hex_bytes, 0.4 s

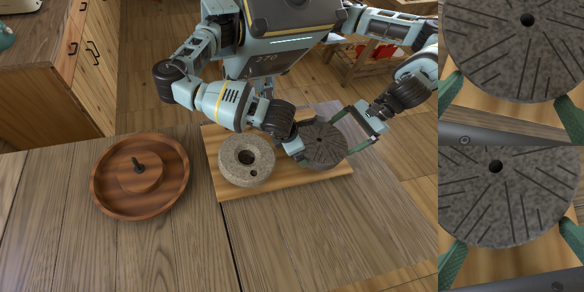R 259 554 359, 51 85 16, 27 2 -96, 110. L 418 556 402, -51 85 -13, -26 -1 96, 110. Base. Camera 634, 3 84 54, 100 -3 0

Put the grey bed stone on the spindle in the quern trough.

8E07F365B80080080000093E7FF69E800800800000800800800
